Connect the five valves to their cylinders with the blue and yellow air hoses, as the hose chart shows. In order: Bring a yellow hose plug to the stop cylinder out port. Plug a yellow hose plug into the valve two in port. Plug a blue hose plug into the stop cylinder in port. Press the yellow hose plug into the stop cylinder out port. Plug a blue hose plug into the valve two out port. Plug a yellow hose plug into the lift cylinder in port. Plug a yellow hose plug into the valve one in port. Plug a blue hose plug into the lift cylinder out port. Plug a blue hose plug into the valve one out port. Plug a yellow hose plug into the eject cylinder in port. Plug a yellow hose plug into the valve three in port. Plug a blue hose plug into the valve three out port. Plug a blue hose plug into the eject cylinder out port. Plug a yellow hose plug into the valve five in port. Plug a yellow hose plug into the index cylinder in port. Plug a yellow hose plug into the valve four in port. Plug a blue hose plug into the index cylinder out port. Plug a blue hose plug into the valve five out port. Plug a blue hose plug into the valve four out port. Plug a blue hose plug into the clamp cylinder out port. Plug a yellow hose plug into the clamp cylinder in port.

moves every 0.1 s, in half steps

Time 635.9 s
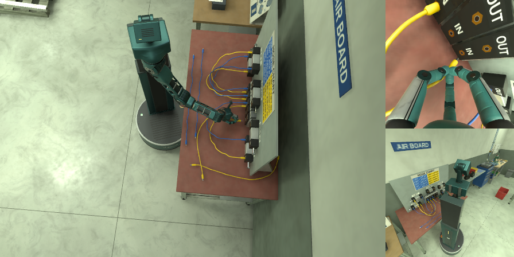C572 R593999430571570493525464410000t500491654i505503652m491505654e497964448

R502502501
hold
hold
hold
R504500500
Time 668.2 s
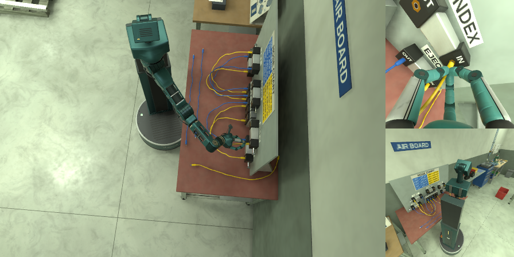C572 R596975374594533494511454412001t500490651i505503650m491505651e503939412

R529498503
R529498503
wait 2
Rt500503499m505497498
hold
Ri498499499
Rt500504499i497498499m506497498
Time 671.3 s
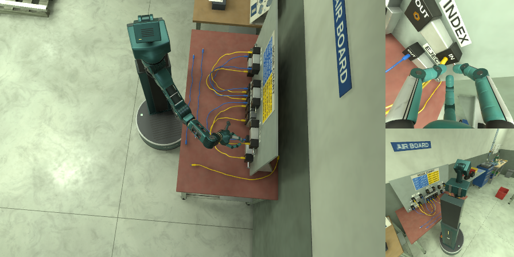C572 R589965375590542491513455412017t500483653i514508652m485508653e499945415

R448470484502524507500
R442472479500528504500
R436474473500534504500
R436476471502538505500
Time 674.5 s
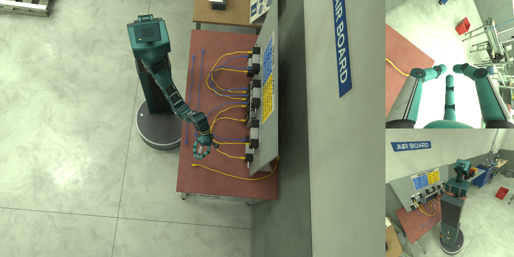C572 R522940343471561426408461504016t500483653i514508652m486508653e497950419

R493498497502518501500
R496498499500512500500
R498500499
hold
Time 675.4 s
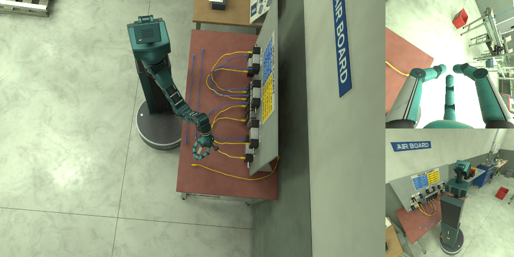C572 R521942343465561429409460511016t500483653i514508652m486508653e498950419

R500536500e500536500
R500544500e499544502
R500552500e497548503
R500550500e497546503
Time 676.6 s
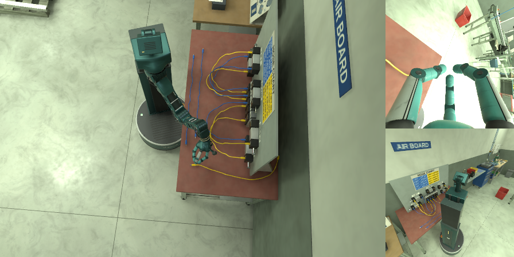C572 R522970343465561429409460510016t500483653i514508652m486508653e498977419

R500544500e500544500
R500542500e501542498
R500544500e500544500
R500542500e500544500
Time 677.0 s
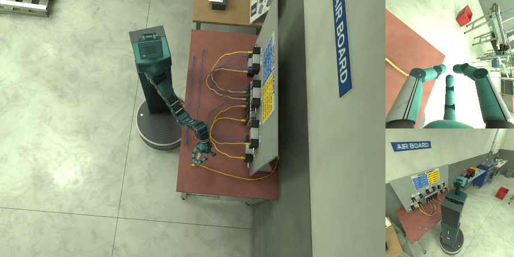C572 R522979343465561429409460510016t500483653i514508652m486508653e498986419

R500544500e500544500
R500544500e500544500
R500542500e500542500
R500540500e500542500
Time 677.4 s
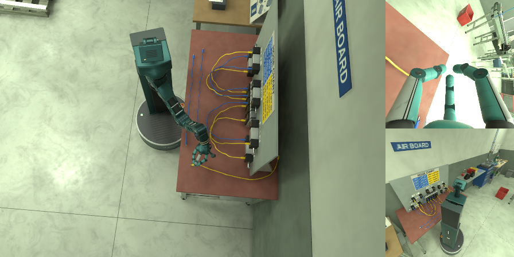C572 R522988343465561429409460510016t500483653i514508652m486508653e498995419

R500540500e500542500
R500542500e500542500
R500542500e500542500
R500542500e500542500
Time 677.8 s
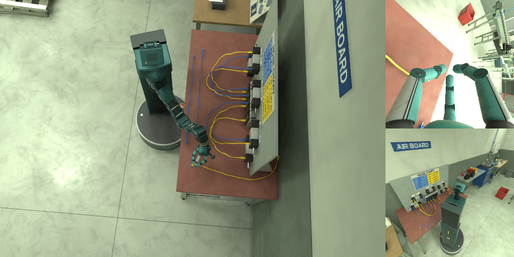C572 R522997343465561429409460510016t500483653i514508652m486508653e498999419

R498540499e500542500
R498534499e501538496
R500524500e504530495
R500514500
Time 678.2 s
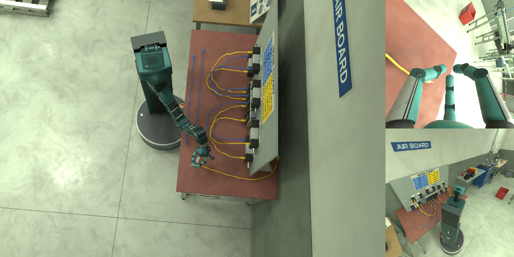C572 R521999343465561429409460510016t500483653i514508652m486508653e498999419

hold
R499502502
hold
hold
hold
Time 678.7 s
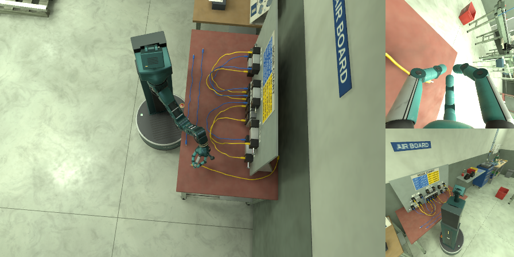C572 R521999343465561429409460510016t500483653i514508652m486508653e498999419

R502504501501504498500
R504506501501508498500
R506510502501516496500
R507516505503522497500
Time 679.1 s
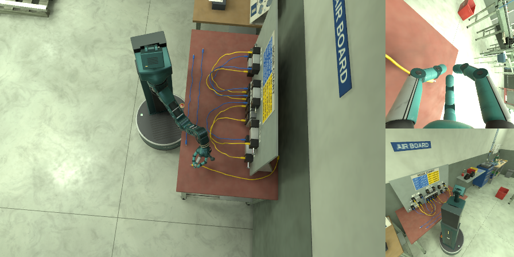C572 R522999343462562432409462516016t500483653i514508652m486508653e499999419

R510520506504528495500
R513524505504532495500
R513526505504536495500
R512526507504536495500
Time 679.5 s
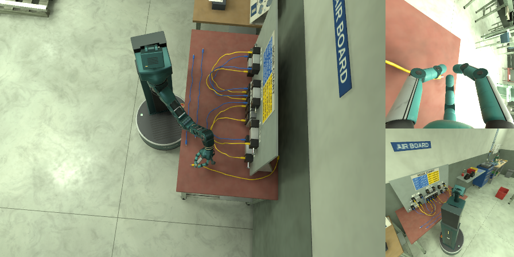C572 R524999345449566444414464535016t500483653i514508652m486508653e503999420

R513524505503534493500
R511522504503534493500
R513522505505534493500
R512524507505534493500
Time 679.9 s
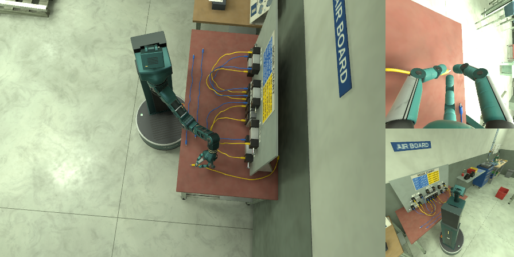C572 R526999347439570463425466558016t500483653i514508652m486508653e508999418

R510524506505534493500
R510524506504534495500
R510520506502530494500
R509518506502526494500
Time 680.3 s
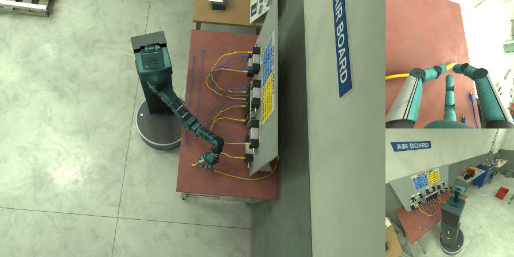C572 R528999349435573479440467573016t500483653i514508652m486508653e511998416

R505512504501518496500
R504508501501510498500
R502502501501504498500
hold
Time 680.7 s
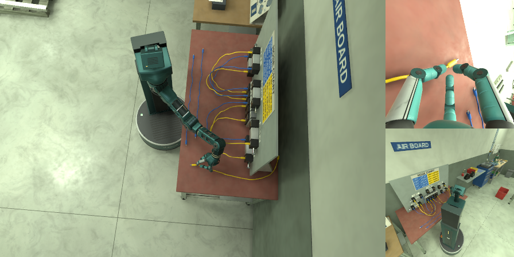C572 R529999349435574485445467577016t500483653i514508652m486508653e512995415

hold
hold
R498504499t500501500
R496508500501502503500
R491512501500502504500
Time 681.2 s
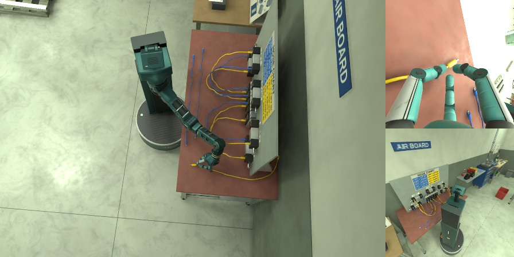C572 R529999349435574485445467577016t500484653i514508652m486508653e512995415

R487516499500502504500
R487520501499502504500
R488518502
R491518501499500502500
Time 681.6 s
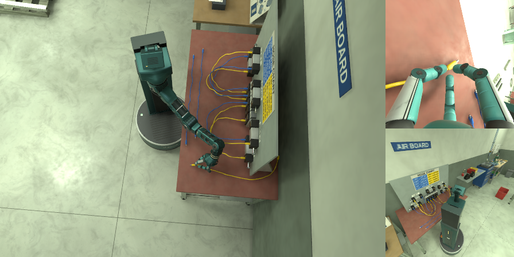C572 R526999349433572486447466578016t500484653i514508652m486508653e511998415

R490518498
R493514497
R494510498
R498506499
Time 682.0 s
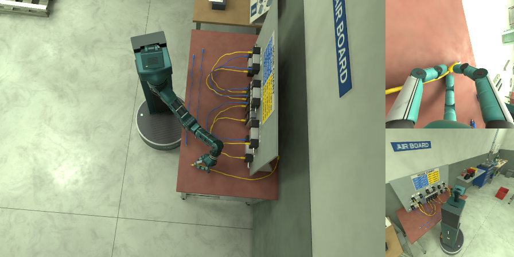C572 R524999349432572486447466578016t500485653i514508652m486508653e509999416

R499504502
Rt500499500i499500500
hold
hold
R500502500t500498500
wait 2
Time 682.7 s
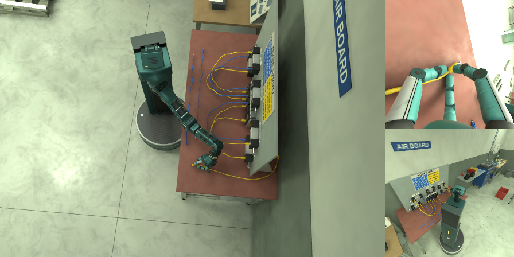C572 R524999349432572486447466578015t500485652i514508652m486508653e509999416

Rt500498501
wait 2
R499502502
Rt500500501i498499500m503498500
Rt500503501i496498501m505497500
R499504502t500504501
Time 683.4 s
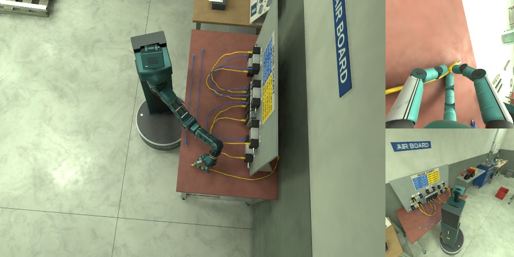C572 R524999349432572486447466578010t500487652i512507653m489506653e509999416

Rt500504500i496498500m505497500
Rt500505500i495497499m505497499
Rt500505500i495497499m506497499
Rt500506500i499500500m506496499
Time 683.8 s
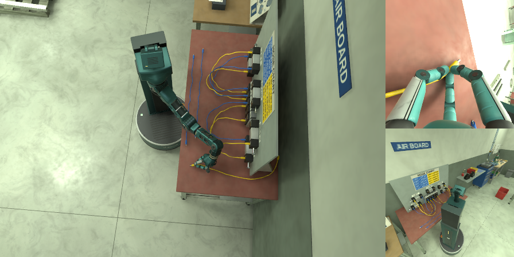C572 R524999349432572485447466578005t500489653i509505653m491505654e509999416

R498504499t500501499m507496498
Rt500504498i497498498m505497497
Rt500509495i490494495m511493493
hold
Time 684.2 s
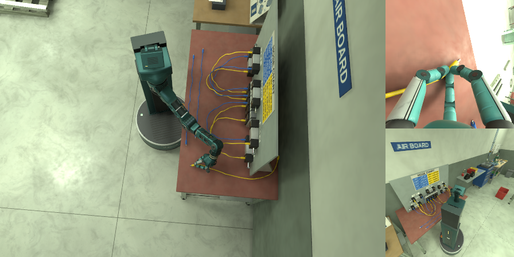C572 R524999349432572485447466578003t500490653i508505653m492505654e509999416

hold
hold
Ri491495495
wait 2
R500502500
R500498500
R501494498
R501490498
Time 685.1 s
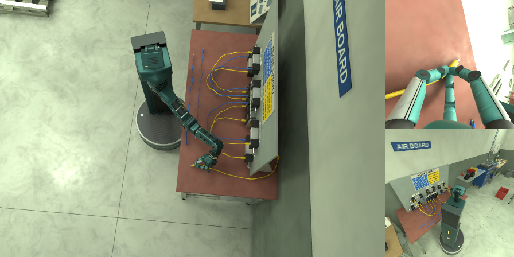C572 R524999349432572486447465578001t500490654i505503652m492505654e509999416

R500490500t500510496i493496496m512493494
Rt500509496m511494494
hold
hold
hold
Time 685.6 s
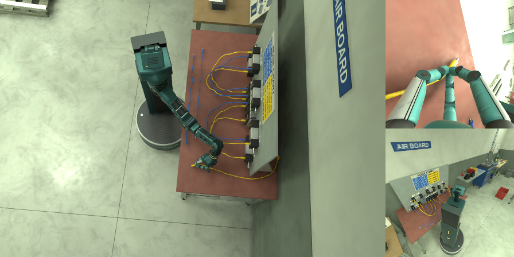C572 R524999349432572486447466578000t500490654i505503652m492505654e510999416

R494498498500498500500
R488494493500496500500
R475490488499492502500
R464484482499488504500
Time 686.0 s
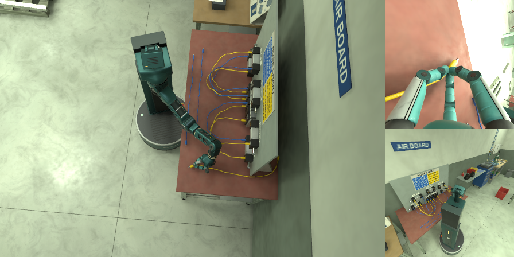C572 R521999348432571482444465575000t500490654i505503652m492505654e508999416

R454482475499486504500
R448480473500486504500
R444478474500486504500
R441478475499484504500
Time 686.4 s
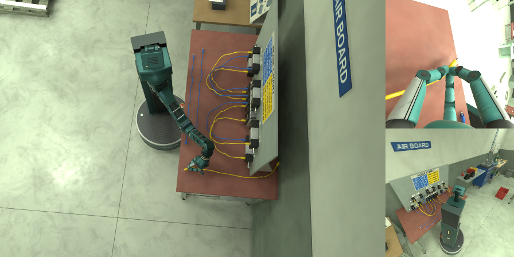C572 R510999342433570475437464569000t500490654i505503652m492505654e502999414

R443480475499486504500
R443480475499486504500
R442480477499488504500
R442482479499488504500
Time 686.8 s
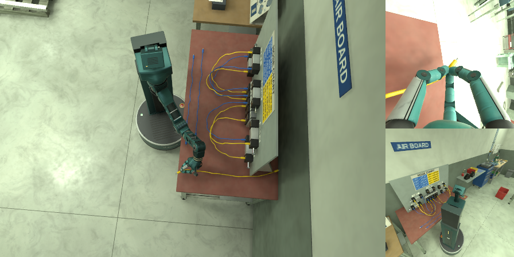C572 R498999336434568467431463563000t500490654i505503652m492505654e495999412

R443482480499488504500
R443482480499488504500
R442484479499488504500
R440484478499488504500
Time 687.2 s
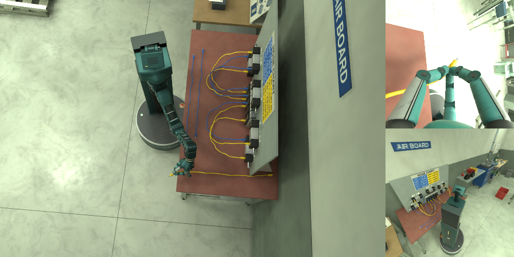C572 R487999332435566461427462558000t500490654i505503652m492505654e488999410

R439482480499488504500
R441482481499490502500
R441484481499490502500
R439486480497490503500
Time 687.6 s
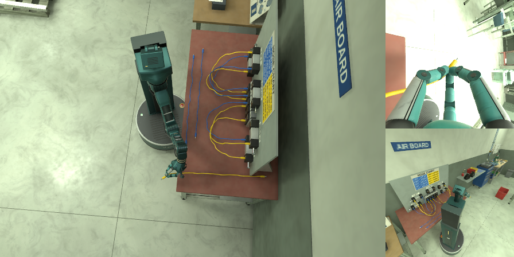C572 R473999327438564455423462551000t500490654i505503652m492505654e480999408

R441488481497490503500
R442488484499492502500
R446488485499492502500
R453488488499494502500
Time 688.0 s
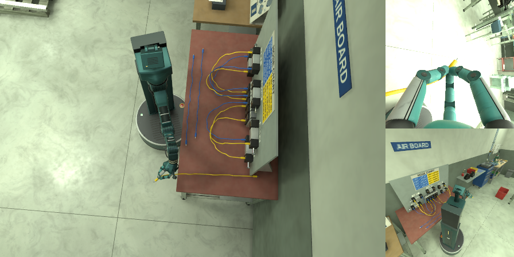C572 R461999324440562450421461547000t500490654i505503652m492505654e473999406

R465492491499496502500
R479494494
R490498498498498499500
hold
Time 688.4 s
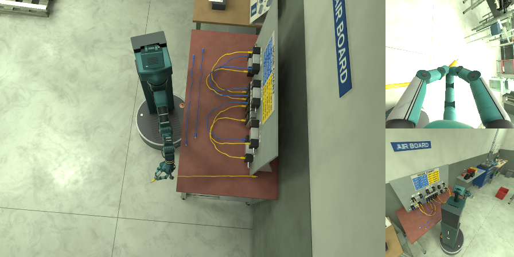C572 R458999323441562448420461545000t500490654i505503652m492505654e470999405

hold
hold
R500498494
R504498489
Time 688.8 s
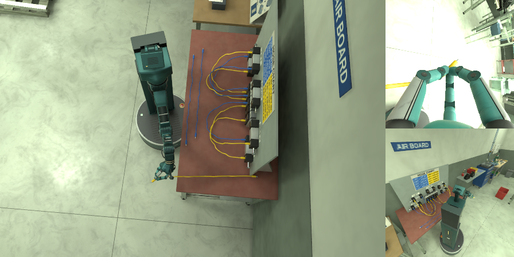C572 R458999322441562448420461546000t500490654i505503652m492505654e470999405

R510496480499500502500
R515494472499498502500
R521490463499498502500
R524492460499498502500
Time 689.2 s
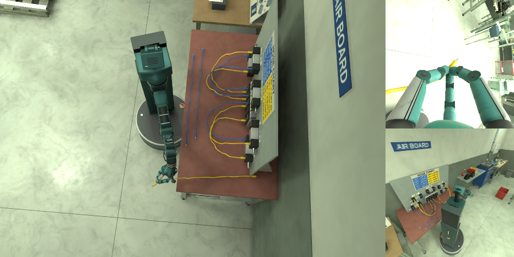C572 R461999315440561448420460545000t500490654i505503652m492505654e471999402

R523490458497496501500
R523490458497496501500
R521490457499496504500
R521490457
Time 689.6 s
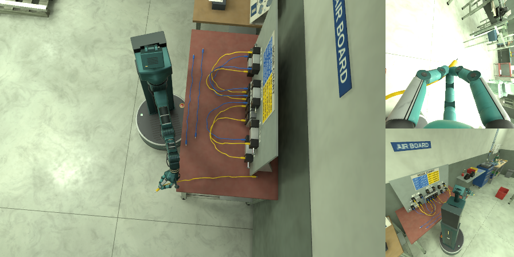C572 R466999306440559446420459544000t500490654i505503652m492505654e474999398

R518488455497496501500
R514488454497496501500
R513490451497496501500
R515490450497496501500
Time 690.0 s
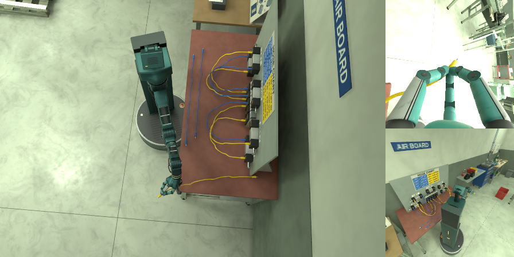C572 R469999296440558444420459543000t500490654i505503652m492505654e476993393

R516490448497496503500
R513490449497496503500
R508488454497494503500
R503486458495494502500
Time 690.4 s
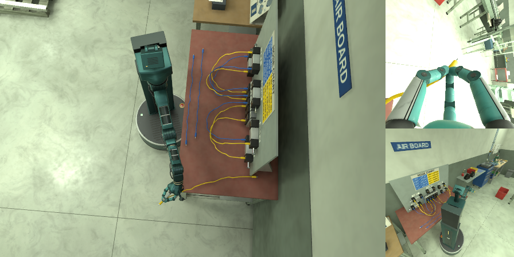C572 R472999286441555441420457542000t500490654i505503652m492505654e477982388

R493482463495494502500
R484480470495494502500
R475478477497494503500
R472478485496496505500
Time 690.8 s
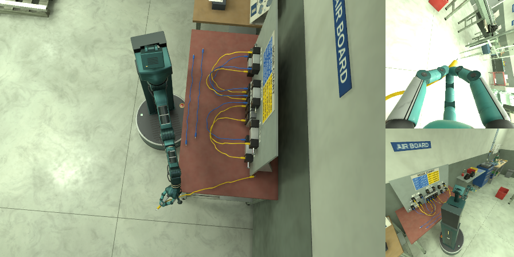C572 R468995280442552438419457540000t500490654i505503652m492505654e475975385

R476482490497496503500
R485488494497498501500
R493496497497498501500
hold
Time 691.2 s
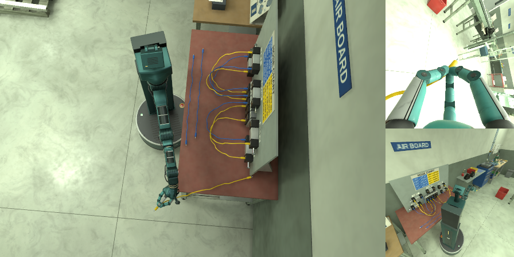C572 R465992278442550436419457540000t500490654i505503652m492505654e473974385

R500500500500500500500
hold
hold
hold
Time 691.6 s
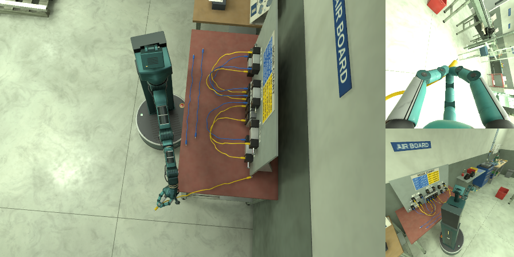C572 R465992278442550436419457540000t500490654i505503652m492505654e473974385

R497500507
R492500514
R483498526
R477494536501498498500
